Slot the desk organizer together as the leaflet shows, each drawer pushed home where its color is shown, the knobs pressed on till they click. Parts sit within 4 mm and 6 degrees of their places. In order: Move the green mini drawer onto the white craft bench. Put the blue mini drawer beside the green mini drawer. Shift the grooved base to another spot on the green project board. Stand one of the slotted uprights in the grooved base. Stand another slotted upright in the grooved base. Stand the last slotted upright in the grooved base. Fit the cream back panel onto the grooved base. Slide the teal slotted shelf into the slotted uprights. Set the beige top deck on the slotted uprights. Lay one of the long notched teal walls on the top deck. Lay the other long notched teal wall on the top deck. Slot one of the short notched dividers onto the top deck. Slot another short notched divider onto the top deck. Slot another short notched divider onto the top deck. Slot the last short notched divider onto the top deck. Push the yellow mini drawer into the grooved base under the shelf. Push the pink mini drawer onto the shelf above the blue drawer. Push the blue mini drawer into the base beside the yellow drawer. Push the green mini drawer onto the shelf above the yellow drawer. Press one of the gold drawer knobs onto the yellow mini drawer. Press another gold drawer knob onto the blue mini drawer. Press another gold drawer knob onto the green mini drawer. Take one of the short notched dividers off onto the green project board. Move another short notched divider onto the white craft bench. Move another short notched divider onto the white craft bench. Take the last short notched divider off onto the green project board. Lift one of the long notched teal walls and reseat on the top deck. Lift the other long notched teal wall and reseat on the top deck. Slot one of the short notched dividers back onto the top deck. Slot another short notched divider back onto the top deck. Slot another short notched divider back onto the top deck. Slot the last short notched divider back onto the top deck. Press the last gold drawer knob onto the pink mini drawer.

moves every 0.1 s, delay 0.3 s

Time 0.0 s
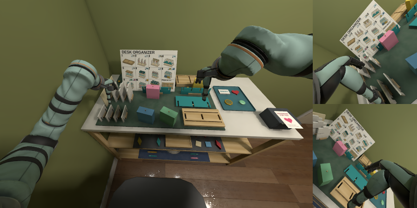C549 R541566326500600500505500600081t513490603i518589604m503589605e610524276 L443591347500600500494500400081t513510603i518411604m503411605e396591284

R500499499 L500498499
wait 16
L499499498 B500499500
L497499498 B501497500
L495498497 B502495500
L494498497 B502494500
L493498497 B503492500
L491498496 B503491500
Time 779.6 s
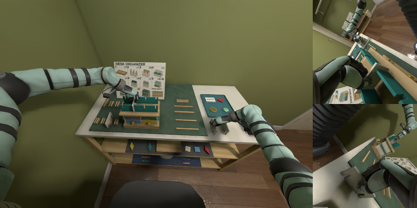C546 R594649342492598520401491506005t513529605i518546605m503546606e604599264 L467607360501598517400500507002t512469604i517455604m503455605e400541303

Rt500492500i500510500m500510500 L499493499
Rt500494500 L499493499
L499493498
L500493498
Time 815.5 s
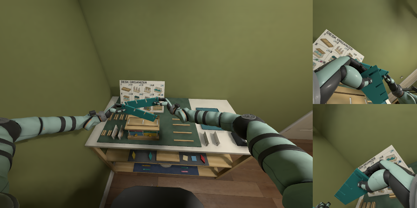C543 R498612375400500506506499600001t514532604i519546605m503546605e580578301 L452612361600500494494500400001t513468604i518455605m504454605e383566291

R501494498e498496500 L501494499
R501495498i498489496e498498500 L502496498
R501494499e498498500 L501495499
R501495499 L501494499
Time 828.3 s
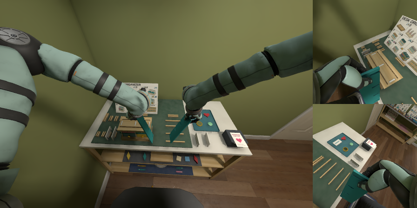C543 R540607335463589526591540493001t513532604i519545605m504547606e578509295 L476607340536583542593462496001t513469604i518455605m504455605e426518309

R514507499501501501500e520515498 L516507507503500500500
R513507499e514512498 L515510508
R512507500500501501500 L513511509502499500500
R511509500500501501500 L510513509503499501500
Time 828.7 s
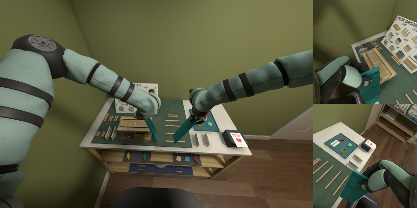C543 R546610335462588527591541492001t513532604i519545605m504547606e589516294 L484610344535583544593464495001t513469604i518455605m504455605e435521311

R509508500501501501500 L509513509
R508508499 L508514509502500500500
R508508499501501500500 L507515508502500500500
R507509498t503515494i498491496m500494497 L506516507502500500500
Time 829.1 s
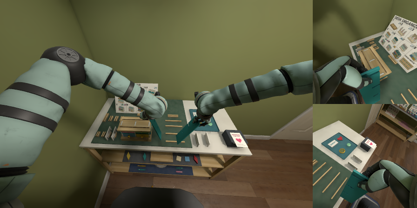C543 R552614335461588529590543491001t513532604i519545605m504547606e594521293 L490616348533582547594465495001t513469604i518455605m504455605e442527313

R506509499501501501500 L504518506502500500500
R505509500 L503518506503500500500
R504509499500501501500 L502517505
R503508499 L501518504502500500500
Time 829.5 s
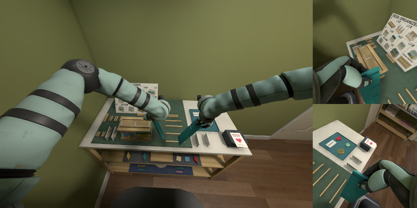C543 R556619335461587530590543491001t513532604i518545605m503546605e597524292 L494624352533581549594466494001t513469604i518455605m504455605e447535315

R502508499 L500518503502500501500
R502508499501501501500 L500519502
R502508499 L500519501502500500500
R501507499 L499518500
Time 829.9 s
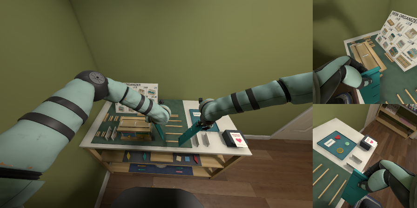C543 R558624335460587531589544490001t514532604i517545605m503546605e598527292 L495633355532580552594466494001t513469604i518455605m504455605e451543315

R500506499 L498516500
R500505499501501500500 L498514499501500500500
R500503499 L499510499
R500502499 L499506499501500500500
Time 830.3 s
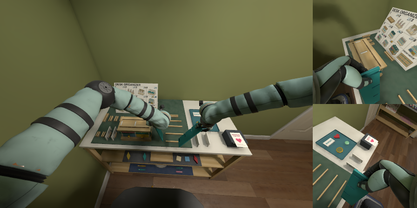C543 R559628335460586532588545489001t514532604i517545605m503546605e599530293 L495641356531579553594467493001t513469604i518455605m504455605e453551315

L499502499e498508500
R499499498
hold
Rt501514495i500490496
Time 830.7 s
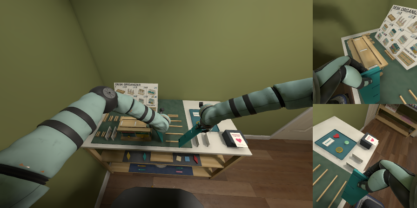C543 R559630336460586533588546489001t514532604i517545605m503546605e599532293 L495646356531578554594468493001t513469604i518455605m504455605e454555315

hold
hold
hold
R498498499 L498499498
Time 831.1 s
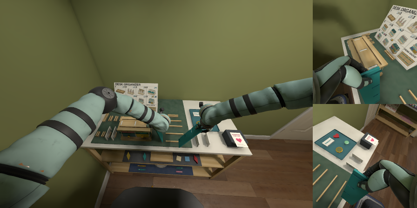C543 R559630335460586533588546489001t513532604i518545605m503546605e599532293 L495646356531578554594468493001t513469604i518455605m504455605e454556315

R497498499 L497499498
hold
hold
hold
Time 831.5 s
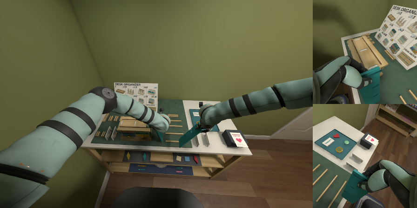C543 R559630336460586533588546489001t513532604i518545605m503546605e599532293 L495646356531578554594468493001t513469604i518455605m504455605e453556315

L499500499
L499501499
L499502499
L499503499
L499503499
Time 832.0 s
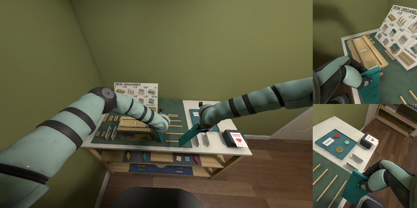C543 R559630336460586533588545489001t513532604i518545605m503546605e599532294 L495646356531578554594468493001t513469604i518455605m504455605e453556315

L499503499
L499502499
hold
L499500499
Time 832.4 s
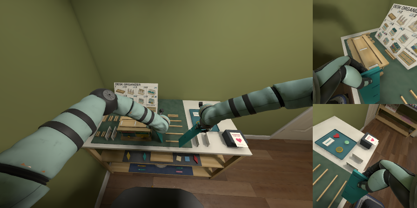C543 R559630336460586533588546489001t513532604i518545605m503546605e599532294 L495648356531578554594468493001t513469604i518455605m504455605e454558315

L499500499
L499500499
Lt501486495m500507496
L499500498
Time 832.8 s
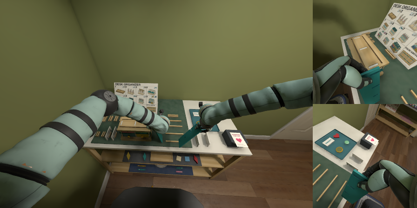C543 R559630336460586533588546489001t513532604i518545605m503546605e599532294 L495649356531578554594468493001t513469604i518455605m504455605e454559315

hold
L499500499
hold
L499498499
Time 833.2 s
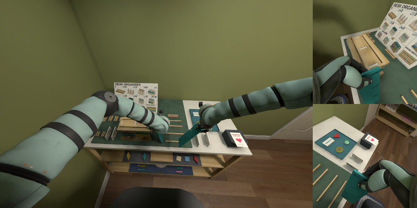C543 R559630336460586533588546489001t513532604i518545605m503546605e599532294 L495650356531578554594468493001t513469604i518455605m503455604e454560314

hold
hold
hold
hold
hold
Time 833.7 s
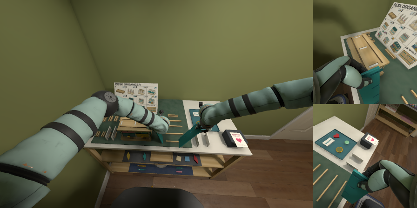C543 R559630336460586533588546489001t513532604i518545605m503546605e599532294 L495650356531578554594468493001t513469604i518455605m503455604e454560314

L500499499
L500499499499500500500
L499499499497501500500
L499499500496501500500
L499499500495501500500
L499498500495502500500
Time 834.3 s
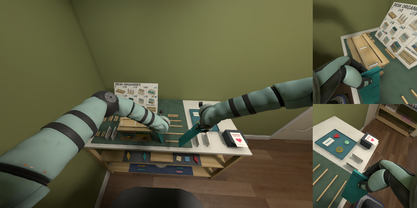C543 R559630336460586533588546489001t513532604i518545605m503546605e599532294 L495650356531579554594468493001t513469604i518455605m503455604e454560315

L499499500496502500500
L499499500496501500500
L499498499496501500500
L499499499496502500500
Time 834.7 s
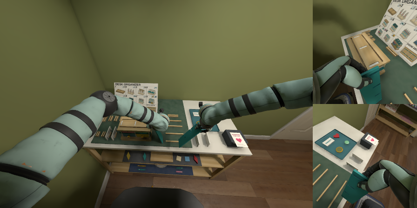C543 R559630336460586533588545489001t513532604i518545605m503546605e599532294 L495650357532582548594468493001t513469604i518455605m503455604e453560315

L499499500496502500500
L499499500495501500500
Rt501515494i499492496m500495498 L499499500495501500500
L499499500496502500500
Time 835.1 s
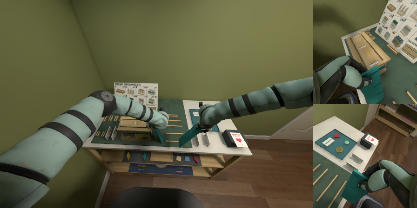C543 R559630336460586533588546489001t513532604i518545605m503546605e599532294 L495650357533585542594467493001t513469604i518455605m503455604e452560315

L499498500496502500500t500485494m501505497
L499499499496501500500
L499499499496501500500
L500499499497501500500
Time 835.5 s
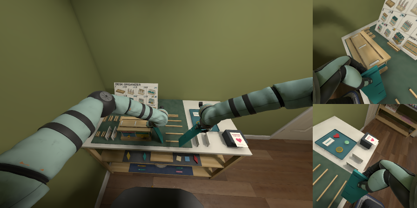C543 R559630336460586533588545489001t513532604i518545605m503546605e599532294 L495650357533588535594467493001t513469604i518455605m503455604e451560315

hold
hold
L499496499
L499492499
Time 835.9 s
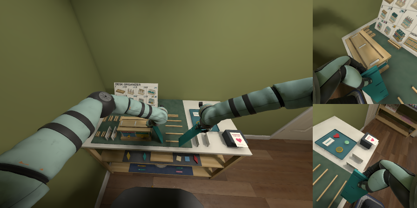C543 R559630336460586533588545489001t513532604i518546605m503546605e599532294 L495650357533590529594467494001t513468604i518455605m504455604e450561315

L499488500
L499485500
L499483499
L499483498
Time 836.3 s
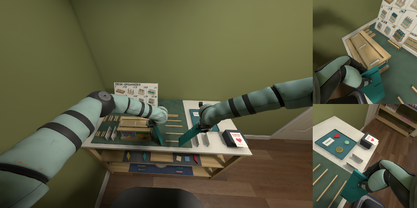C543 R559630336460586533588546489001t513532604i518546605m503546605e599532294 L495649357533590529594467493001t513468604i518455605m504455604e450560315

L499487498
L499490499
hold
hold
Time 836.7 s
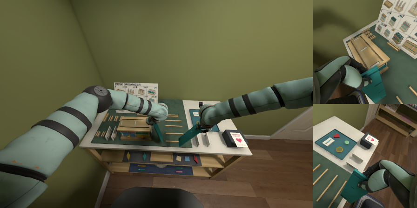C543 R559630335460586533588546489001t513532604i518546605m503546605e599532294 L495642357533590529594467493001t513468604i518455605m504455604e449555316

hold
B497500500
B487500500
B474500500
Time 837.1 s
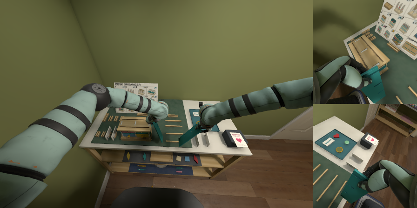C543 R559630336460586533588546489001t513532604i518546605m503546605e599532294 L495640357533590529594467493001t513468604i518455605m504455604e448554316

B462500499
B452500499
Rt500514494i499491497m501494497 B445500499
B440500500
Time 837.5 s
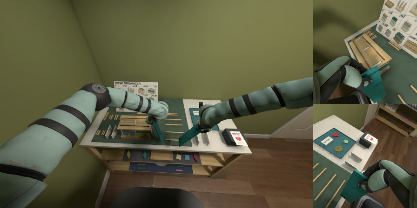C543 R559630334460586532588545488001t513532604i518546605m503546606e599531289 L495641355533590528594467494001t513468604i518455605m504455604e448553312

L499499500t501486494m500505498 B439500500
B442500499
B448500499
B457500499
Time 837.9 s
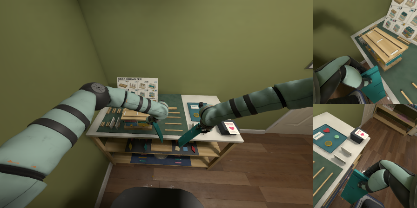C543 R559629335460586533588546489001t513532604i518546605m503546605e599532294 L495640356533590530594467493001t513468604i518455605m504455604e448553316

B467500500
B480500500
hold
hold
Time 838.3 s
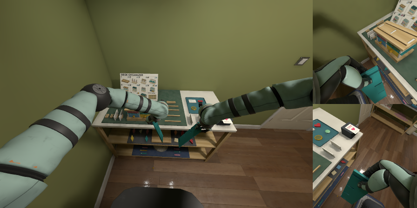C542 R559629337460586533588546489001t512532604i518545605m503546605e599532294 L495640358533590529594467493001t513468604i518455605m505454604e448554316

hold
hold
hold
hold
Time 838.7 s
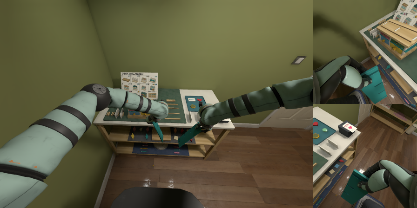C542 R559629337460586533588546489001t512532604i518545605m503546605e599532296 L495640358533590529594467493001t513468604i518455605m505454604e448554318

Lt502486495
hold
hold
hold
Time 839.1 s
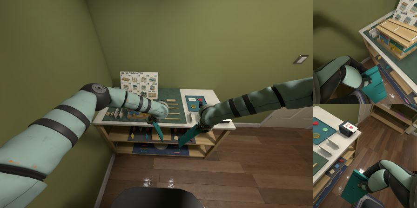C543 R559630335460586532588546489001t512532604i518545605m503546605e599532293 L495640356533590529594467493001t513468604i518455605m505454605e448553315

R498501500 L498500499
R498503498 L496500496
R497507497 L493501494500500499500
R495511497501499501500 L491503492500500498500
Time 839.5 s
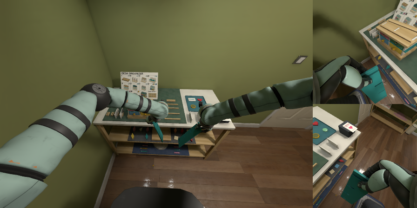C543 R559630336460586533588546489001t512532604i518545605m503546605e599532294 L495640357533590529594467493001t513468604i518455605m505454604e448554316

R493515498 L488506491500500498500
R491518499 L487509491500499498500
R490521499500499501500 L486511491500499498500
R490522498 L485511491500500497500
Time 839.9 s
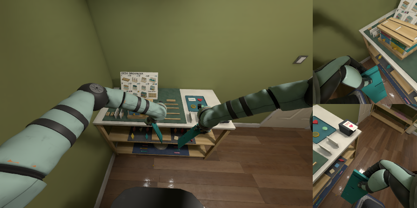C543 R558633335459585533588546490001t512532604i518545605m503546605e598535295 L493642355534589529594466493001t513468604i518455605m505454604e445554316

R490522498501499501500 L487512490500500497500
R490521497 L489512490
R491520496501499501500 L489514490500500498500
R491521496 L490515491
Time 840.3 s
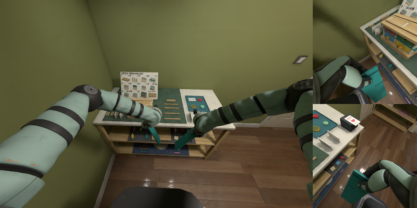C543 R554643335458585532588547491001t512532604i518545605m503546605e595543299 L487647352537588529593463494001t513468604i518455605m505454605e440555316

R490522496501500501500 L490516490500499498500
R491522497501500501500 L491516490500499497500
R491521497501499501500 L491517490
R489521496 L490518490501500498500
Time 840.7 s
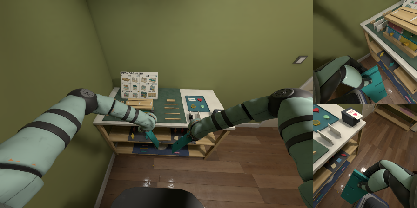C543 R550653335457584532587548492001t512532604i518545605m503546605e591551301 L483653348540587530592460494001t513468604i518455605m505454605e435559316

R489520496500499501500 L491519490501500498500
R489520497 L492520490500500498500
R489519497501499501500 L493520490500500498500
R490519497 L493520490500499498500
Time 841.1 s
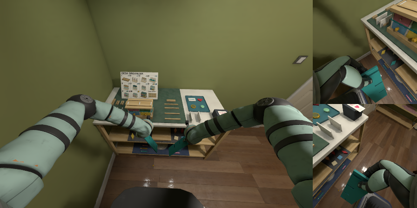C543 R546664334455583533587549493001t512532604i518545605m503546605e587561302 L479662344542585530590457495001t513468604i518455605m505454605e432565315

R490519496 L493521490500499498500
R489519496501500501500 L493522490501500498500
R489518497t502514495i500492497 L493522491
R489518497500499501500 L493521492500500498500
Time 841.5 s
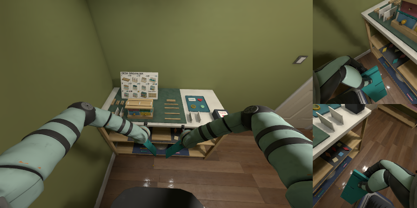C543 R541673333454583532586550495001t512532604i518545605m503546605e582569303 L476671340545584530589454495001t513468604i518455605m505454605e430572313

R489518496 L494520492
R489518496 L495519492500500499500
R491515497501500501500 L496516493501500499500
R494511497 L496513494
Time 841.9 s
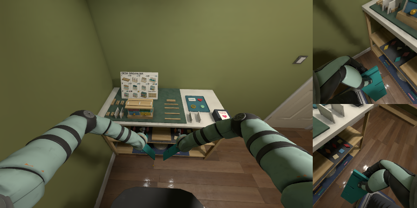C543 R536683332453582532586551495001t513532604i518545605m503546605e577578302 L473682337547583531588452495001t513468604i518455605m505454605e428580310

R496506498 L497509495500499499500
R497503498 L498504497
R498501498
L500499499
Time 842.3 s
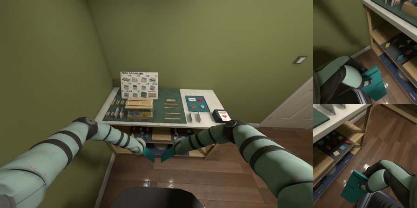C543 R532690331452581532585552496001t513532604i519545605m503546605e573585300 L471690334548582531587451495001t513468604i518455605m505454605e428586308

hold
hold
hold
hold
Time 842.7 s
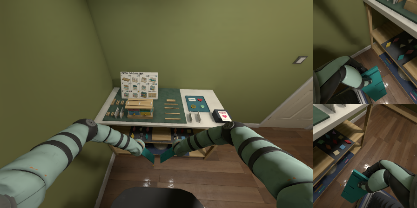C543 R531691331452581532585552496001t513532604i519545605m503546605e572586300 L471691334548582531587450496001t513468604i518455605m505454605e428587307

R501499499
L501498499
R501498499
hold
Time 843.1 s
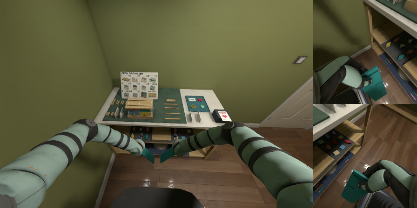C543 R531691331452581532585552496001t513532604i519545605m503546605e572586300 L471691334548582531587450496001t513468604i518455605m505454605e428587307

Lt503486495
hold
R500499499 L500499499
R500502499 L500501499
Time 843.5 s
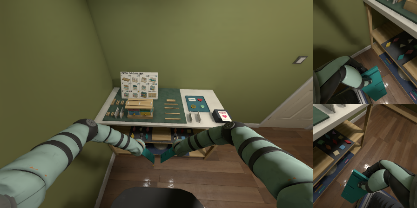C543 R532691331452581532585552496001t513532604i519545605m503546605e572586300 L471691334548582531587450496001t513468604i518455605m505454605e428587307

R500505499e499507500 L500505498e502505501
R500508499e500510501 L500508499e501509502
R500511499e501514501 L500511499e500513502
R500513499e501515501 L500513499e499515501
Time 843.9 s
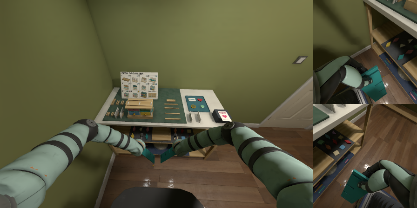C543 R532692331452581532585552496001t513532604i519545605m503546605e572586300 L471692334548582531587450496001t514468604i518455605m505455604e429588307

R500516499e500518501 L500517499e500518501
R500520499e500521501 L500520499e500521501
R500522499e499524501 L500522499e500523501
R500523499e499525501 L499523499e501524501
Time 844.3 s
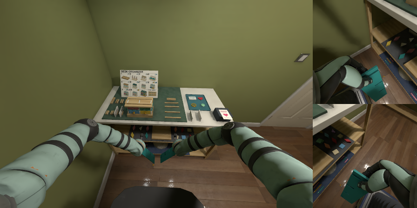C543 R532692331452581532585552496001t513532604i519545605m503546605e572586300 L471692334548582531587450496001t514468604i518455605m505455604e429587307

R500521499e500523501 L499521499e500523502
R500519499e501521503 L500518499e499521503
R500519499e501521503 L500519499e499521503
R500519499500499500500e501521503 L500520499e499522503
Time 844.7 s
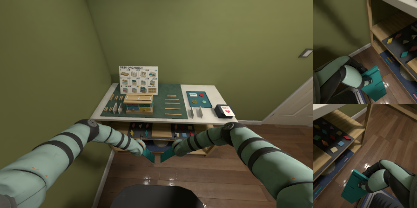C543 R532693330452581532585552496001t513532604i519545605m503546605e571587299 L471693332548582531587450496001t514468604i518455605m505455604e429588306

R500519499t503515495e501521504 L500519499e499521503
R500519499e501521504 L500519499e499521504
R500520499e501522504 L500520499e499522504
R500521498e501523504 L500520499e499522504
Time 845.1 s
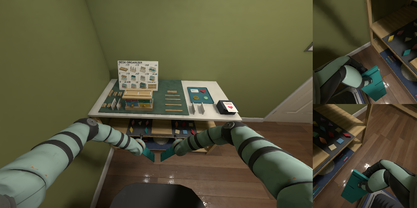C544 R531693327451581532585552497001t513532604i519545605m503546605e572587298 L471693330548582531587450496001t514468604i518455605m505455604e429588305

R500519499e501522504 L500519499e499521505
R500517499e502520505 L500518499e499520505
R500519499e501521505 L500519499e499522505
R500520499e501522505 L500520499499500500500e498522505
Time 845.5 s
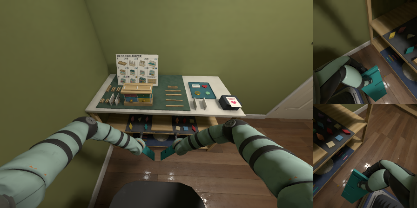C546 R531692324451581532585552497001t514532605i519545605m503546605e572586296 L471692327548582531587450496001t514468604i518455605m505455604e428587304

R500519499e502522505 L500519499e498521506
R500520499499500500500e501522505 L500520499e499522506
R500520499e501522506 L500520498e499523506
R500518499e502522506 L500519498e498522506
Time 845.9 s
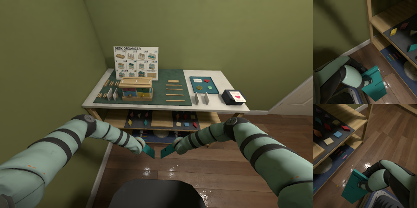C547 R531691320451581532585552497001t514532605i519545605m503546605e573586295 L470691323548582531587450497001t514468604i518455605m505455604e427587302

R500518499e502522506 L500518499e498521507
R500518499e502522507 L500518500e498521507
R500520499e502523507 L500520499e499523507
R500520498e502523507 L500520499e498523507
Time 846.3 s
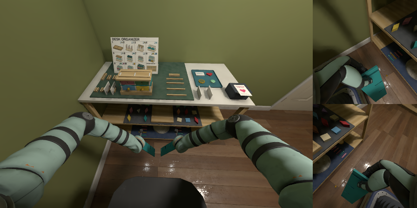C549 R531690315451582531585552496001t514532605i519545605m503546605e574585293 L470690318548582531587450497001t514468604i518455605m505455604e426586300

R500520499e502523507 L500520499e498523507
R500519499e502523508 L500519499e498523508
R500519499e502523508 L500519499e498523508
R500518499e502523508 L500518499e498523508
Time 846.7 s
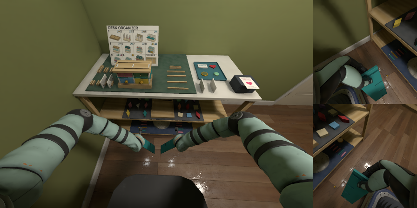C552 R530688310451582531585552496001t514532605i519545605m503546605e574584291 L470689312548582531587450497001t514468604i518455605m505455604e425585298

R500518499e502523508 L500518499e498523508
R500519499e502524508 L500519499t501485495e498524509
R500519499e503524509 L500519499e498524509
R500520499e502525509 L500519499e498524509
